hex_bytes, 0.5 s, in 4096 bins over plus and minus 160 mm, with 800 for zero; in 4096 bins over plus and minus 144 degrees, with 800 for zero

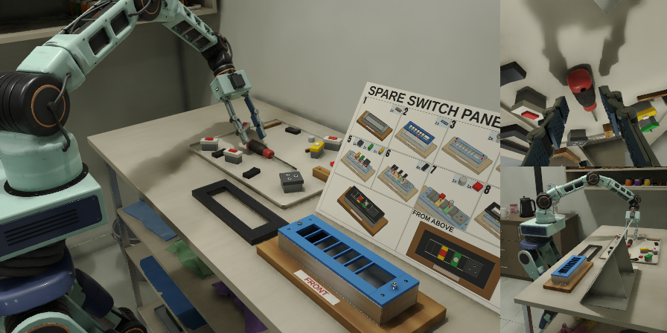R -21 489 1220, 36 80 -49, 80 0 60, 47. Base. Camera 545, -2 44 90, 100 6 0

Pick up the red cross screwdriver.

8B67F88DC7FE7F0803A8C800800800
